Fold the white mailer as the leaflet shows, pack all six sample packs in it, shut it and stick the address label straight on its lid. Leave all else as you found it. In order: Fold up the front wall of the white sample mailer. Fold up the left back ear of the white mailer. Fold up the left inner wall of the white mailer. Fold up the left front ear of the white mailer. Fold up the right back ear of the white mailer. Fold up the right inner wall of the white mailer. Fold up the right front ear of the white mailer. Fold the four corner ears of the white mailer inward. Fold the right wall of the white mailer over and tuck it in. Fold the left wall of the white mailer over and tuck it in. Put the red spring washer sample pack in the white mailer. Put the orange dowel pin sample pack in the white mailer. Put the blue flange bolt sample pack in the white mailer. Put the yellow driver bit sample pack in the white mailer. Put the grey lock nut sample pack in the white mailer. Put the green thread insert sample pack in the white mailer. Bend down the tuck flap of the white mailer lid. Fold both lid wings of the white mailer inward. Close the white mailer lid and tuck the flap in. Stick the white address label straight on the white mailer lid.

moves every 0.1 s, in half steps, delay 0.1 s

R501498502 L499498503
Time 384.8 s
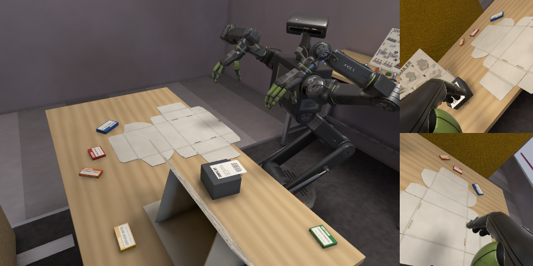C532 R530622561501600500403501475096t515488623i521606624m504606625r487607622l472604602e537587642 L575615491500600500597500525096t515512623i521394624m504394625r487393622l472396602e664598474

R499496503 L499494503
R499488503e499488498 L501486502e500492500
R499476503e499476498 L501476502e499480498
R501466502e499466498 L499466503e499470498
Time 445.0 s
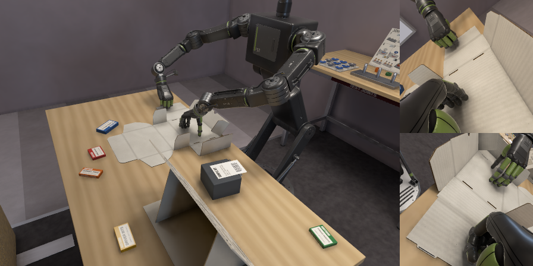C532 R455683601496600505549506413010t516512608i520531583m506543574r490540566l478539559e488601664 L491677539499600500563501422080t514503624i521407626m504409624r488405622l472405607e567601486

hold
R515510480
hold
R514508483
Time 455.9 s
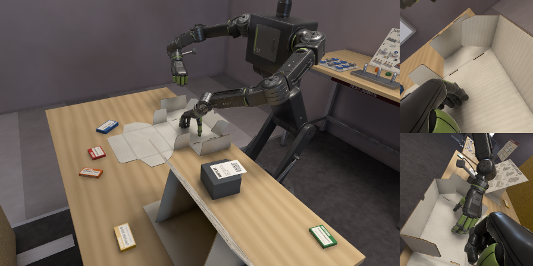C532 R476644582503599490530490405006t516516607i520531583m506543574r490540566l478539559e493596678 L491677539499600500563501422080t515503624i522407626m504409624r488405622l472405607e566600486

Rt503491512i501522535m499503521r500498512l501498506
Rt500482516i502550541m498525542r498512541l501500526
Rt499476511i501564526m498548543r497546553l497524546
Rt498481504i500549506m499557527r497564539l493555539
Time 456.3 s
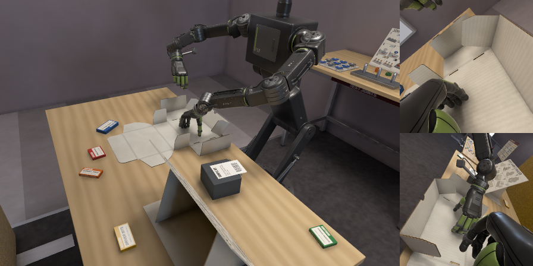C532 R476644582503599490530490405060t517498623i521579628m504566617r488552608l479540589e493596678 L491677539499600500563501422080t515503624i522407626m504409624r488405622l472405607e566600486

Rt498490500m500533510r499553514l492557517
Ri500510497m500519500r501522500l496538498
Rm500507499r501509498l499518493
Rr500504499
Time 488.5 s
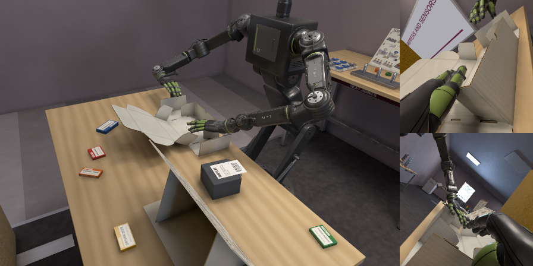C532 R467659593532575443537434434088t515496624i521597626m504601625r487601622l472601604e499614672 L507678520465593514582538458029t557396572i527357597m504346602r485369610l465387596e603607472

R507432497506500504500t500513500i500489500m500487500r500489500l500492503
R506436489507502506500t500514500i500488500m500488500r500488500l500492503e495464528
R502446479509502509500t500513500i500490500m500488500r500489500l500491502
R498458472512504517500t500511500i500488500m500488500r500488500l500485501
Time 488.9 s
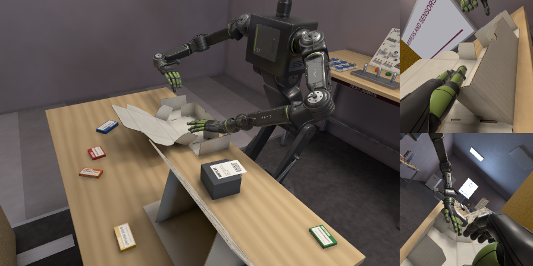C532 R468645591528580447539440430054t515514624i521581626m504585625r487586622l472590609e498607677 L507678520465593514582538458029t557396572i527357597m504346602r485369610l465387596e603607472

R498470466514506522500t500502500i500495500m500488500r500488500
R495478460515506524500t500501500i500495500m500495500r500495500l500491500
R494484459515506524500t500502500m500496500r500495500l500496500 L505530498491498500500
R493492457515506524500 L505530496487498506500
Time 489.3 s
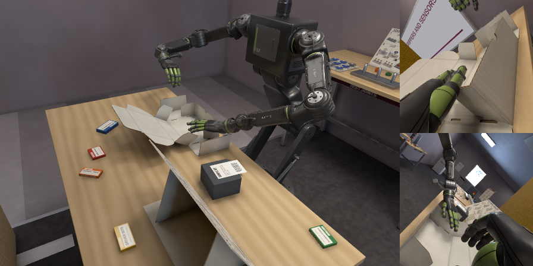C532 R466640584513589456545455423039t515519624i521573626m504573625r487575622l473575609e495602677 L507678520465593514582538458029t557396572i527357597m504346602r485369610l465387596e603607472

R493500457516506526500t500505499i500496499 L502528495483500512500
R493506457516506526500t500500499i500499500 L501526493482500515500
R493510457515508524500t499500500 L500526491483498516500
R493512457515508524500t500499501 L500526491483498516500
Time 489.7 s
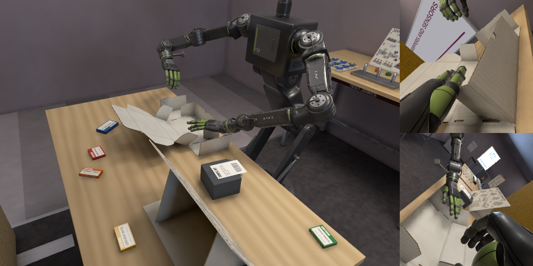C532 R464640576494594467548474416033t515523624i521570625m504571625r487572622l473574609e492601672 L506677520457590509579542456029t556395572i527357597m504346602r485369610l465387596e608613475

R493514457516506526500e481488467 L500526491483498516500
R493516457516506526500e479488463 L500526491481498517500
R492516458515506524500 L502526490481498517500
R491522467510504517500 L502526490481500517500
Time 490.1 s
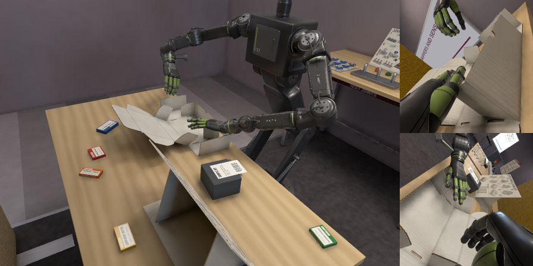C532 R461644567476595480547493412034t515522625i521571626m504571625r487572622l473574609e487599664 L505675519447585504574548454028t554394572i527357597m504346602r485369610l465387596e614620478

R490528478506502508500 L502526490483500516500
R490530487 L502528490485498511500
R490526493
R496514495
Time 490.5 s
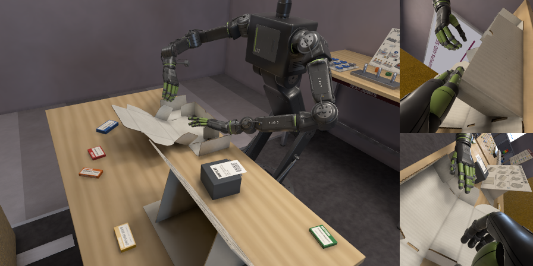C532 R459650563470594484546500411034t515522625i521571626m504571625r487572622l473574609e487601660 L504674518441581500571552452027t552394572i527357597m504346602r485369610l465387596e616623481

R499504498
hold
hold
R493518494t500506500i500494500m500495500r500494500l500496500
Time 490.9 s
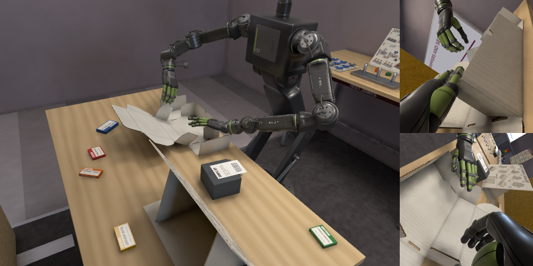C532 R459651563470594484546500411034t515522625i521571626m504571625r487572622l473574609e487602660 L504674518441581499571552452027t552394572i527357597m504346602r485369610l465387596e616623481

R487538491
R484546490t500506500i500495500m500495500r500495500l500496500
R485544491t500504499i500497499m500499500l500496500
R487540491t501510497i500494498m500498499
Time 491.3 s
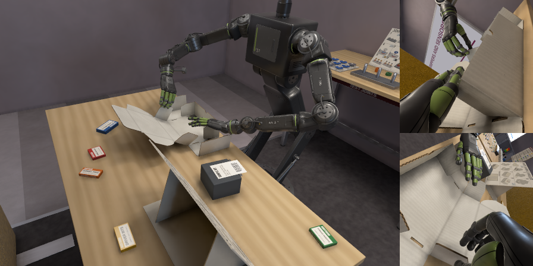C532 R456660561470594484546500411021t515529625i521565626m504566625r487566622l473569609e488606656 L504674518441580500571552452027t552394572i527357597m504346602r485369610l465387596e616623481

R488534492t499500500i500499500m500498500
R491520495t499497501i500502501
Ri500503501
Rt500498500
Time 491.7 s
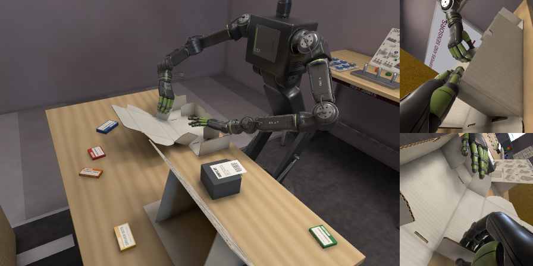C532 R454665561470594484546500411020t515529625i521564626m504564625r487565622l473567609e488608654 L504674518441580499571552451027t552394572i527357597m504346602r485369610l465387596e616623481

hold
Rt500506500i500494500m500495500r500494500l500494500
Rt500505500
Ri500494500m500495500r500494500l500494500
Rt500504500i500494500m500495500r500494500l500494500
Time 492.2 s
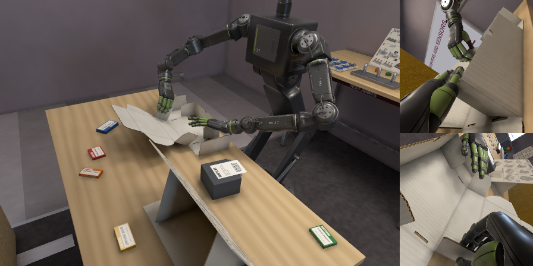C532 R454665561470594484546500411010t515534624i521559626m504559625r487560622l473561610e488608654 L504674518441580500571552452027t552394572i527357597m504346602r485369610l465387596e616623481

Rt500504500i500494500m500495500r500494500l500494500
Rt500504500i500493500m500495500r500494499l500494500
Rt500505500m500495500r500495499l500496500
Rt500501500i500498499m500500499l500494500
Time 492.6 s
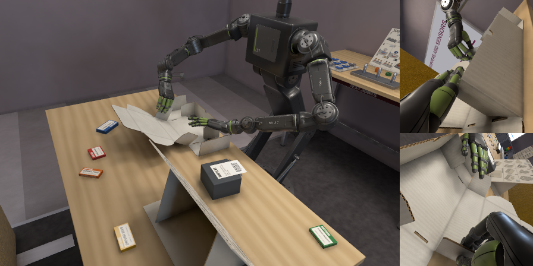C532 R454665561470594484546500411001t515537625i521552626m504553626r487553622l472554610e488608654 L504674518441580499571552452027t552394572i527357597m504346602r485369610l465387596e616623481

Rt501510496i499495497m500499498r501498499
Rt502520492i499491496m500497498r501497499
Rt503525489i499488495m500495498
Rt503523490r500496498
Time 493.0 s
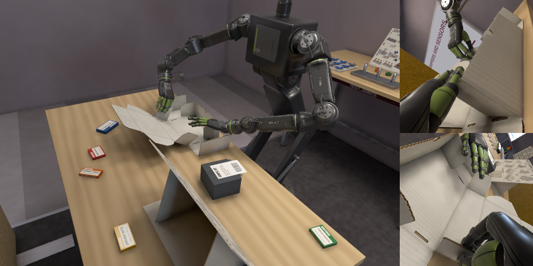C532 R454665561470594484546500411000t515539624i521552625m504553625r487553622l473550610e488608654 L504674518441580500571552452027t552394572i527357597m504346602r485369610l465387596e616623481

Ri499487494m501494497
hold
Ri498487495
R502498499
R507498501498502505500
R511498506497502508500
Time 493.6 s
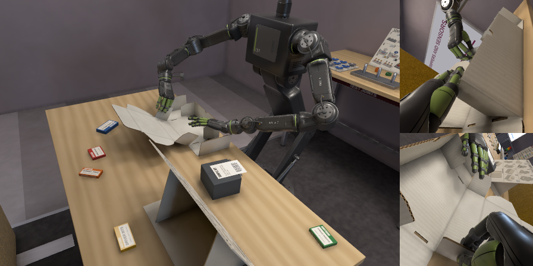C532 R454665561470594484546500411000t515539624i521551626m504553624r487553622l473550610e488608655 L504674518441580499571552452027t552394572i527357597m504346602r485369610l465387596e616623481

R518500511494500511500
R524502513490500518500
R532506516488500523500
R537510518488500523500e521500550
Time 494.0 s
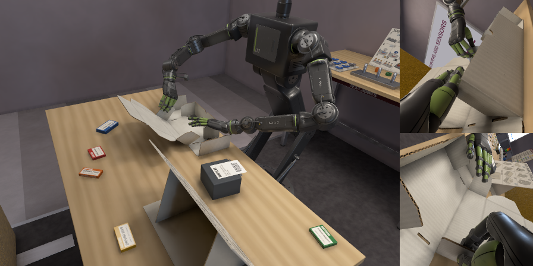C532 R458664563459589479546500411000t515539624i521551626m504552624r487553621l473550610e491608663 L504674518441580500570552451027t552394572i527357597m504346602r485369610l465387596e616623481

R538514520488500521500
R535520519489500518500
R533524516493500514500
R528526514494500511500
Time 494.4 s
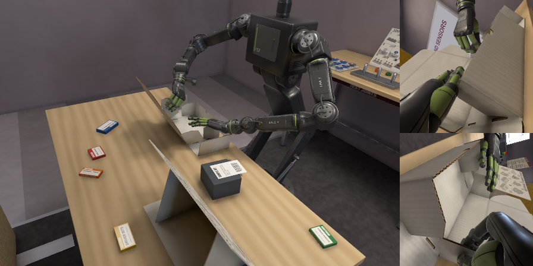C532 R464666566445578471546500411000t514539624i521551626m505552624r487552621l473550610e496610672 L504674518441580499571552451027t552394572i527357597m504346602r485369610l465387596e616623481

R520526511495500509500
R517528508498500505500
R511526506
R509524505500502500500
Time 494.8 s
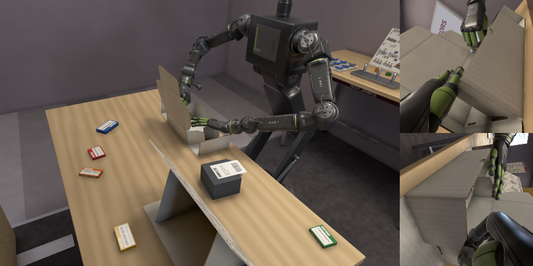C532 R469670568439573468546500411000t514539624i521552626m505552624r487552621l473550610e500614675 L504674518441580499571552452027t552393572i527357597m504346602r485369610l465387596e616623481

hold
hold
Rt506522490i499486493m500495498r501498499
hold
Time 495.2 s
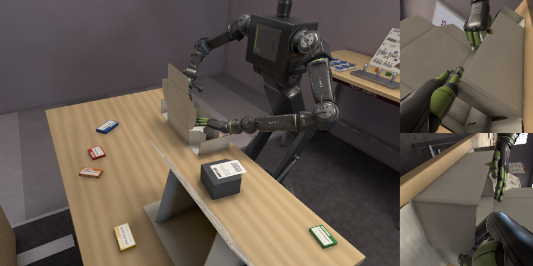C532 R470671569438572468546499411000t513539624i521552626m504552624r487552621l473550610e501615676 L504674518441580499571552452027t552393572i527357597m504346602r485369610l465387596e616623481

L503532492494500501500
L506536495499500494500
L510538498506500484500
Rt507523491r500499500 L513540499511500480500
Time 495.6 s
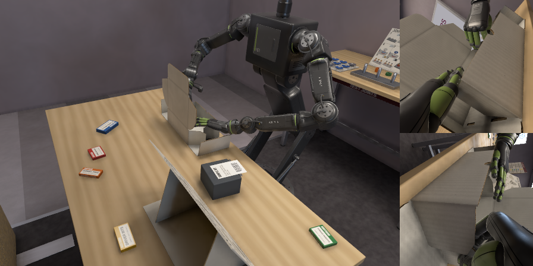C532 R469671569438572468546499411000t514539623i525551625m504552624r488552621l473550610e501615676 L505675519444583503573550453027t551393572i527357597m504346602r485369610l465387596e614619478

L513540500511498480500
L515538500509498481500
Ri494485493r501498499 L515538500508500483500
L513536499505500487500
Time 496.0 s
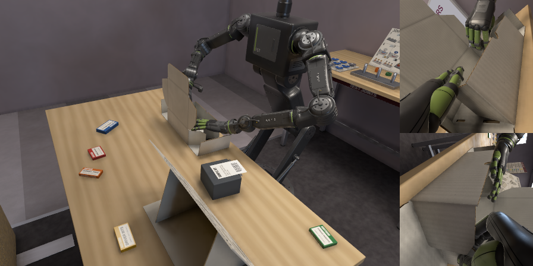C532 R469671569438572468546499411000t514539624i525551625m504552624r487552621l473550610e501615676 L507677520458590513580543459027t552393572i527357597m504346602r485369610l465387596e608611474

L513536499503498488500
Rt507524490i492485493r500499500 L513534499501498488500
L513534499500500491500
L512534497499500494500
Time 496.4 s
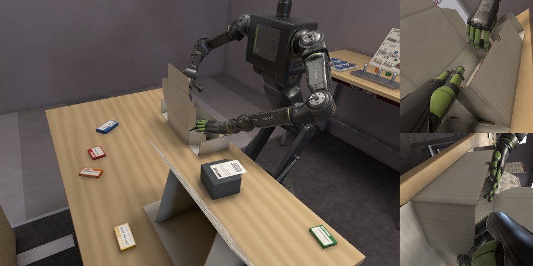C532 R470671569439572468546499411000t513539624i520551625m504552624r488552621l473550610e502615676 L508678521466592518584538462027t553394571i527357597m504346602r485369610l465387596e604607472

Rt510523490i502488495r500498499
R497510499504500498500
hold
Ri500486494
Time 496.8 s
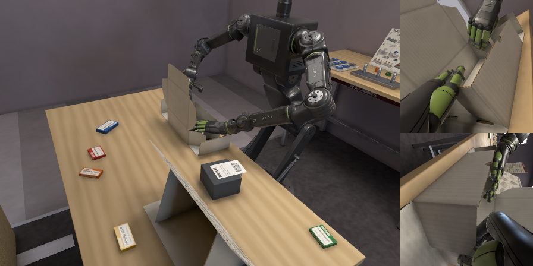C532 R470671569439572468546500411000t514539624i520551625m504552624r488552621l472550610e501615675 L509678521468593520585538463028t554394571i527357597m504346602r485369610l465387596e603606472

L507530497492500501500
L504528494487500510500
L499526492483502521500
Ri496485493 L499526492484506527500
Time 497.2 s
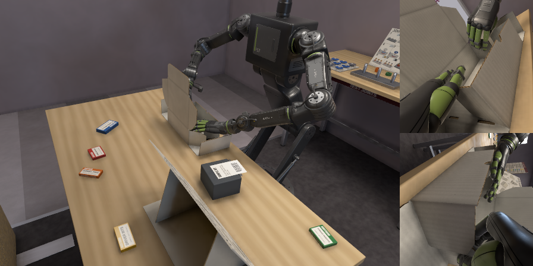C532 R469671568439572468546500411000t515539624i524551625m504552624r488552621l472550610e501615675 L508678521463591517583541462028t555394571i527357597m504346602r485369610l465387596e607611473

L499526494488506523500
L502530495492504512500
hold
L504532498
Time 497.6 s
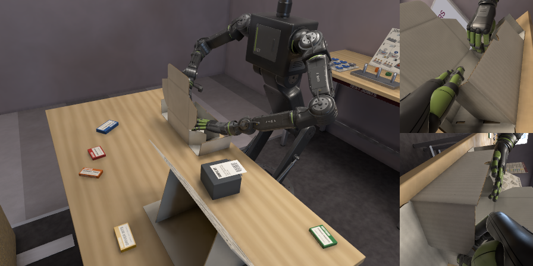C532 R469671568439572468546500411000t515539624i523551625m504552624r488552621l472550610e501615675 L506677520453587514577548458027t552394572i527357597m504346602r485369610l465388596e610614475

R497500499500500500500 L499500498500500500500
hold
hold
hold
